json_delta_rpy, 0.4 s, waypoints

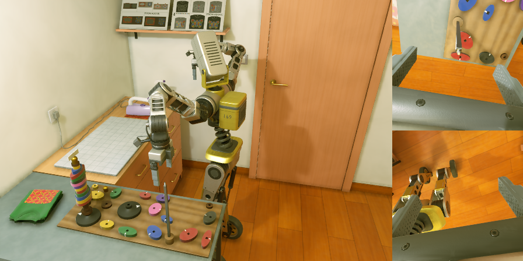R 273 -297 1256, 0 0 -100, 0 -100 0, 110. L -24 703 1212, 0 -1 -100, 12 -99 1, 110. Base. Camera -535 1504 1894, 37 -80 -47, -91 -41 -2

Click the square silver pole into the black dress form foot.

{"right": {"position": {"x": 0.0, "y": -0.6, "z": -0.2}}, "left": {"position": {"x": 0.3, "y": -0.9, "z": -5.7}, "rotation": {"roll": 0.3, "pitch": -0.1, "yaw": 0.5}}, "base": {"forward": -0.1, "left": 0.0, "turn_left": 0.0}}
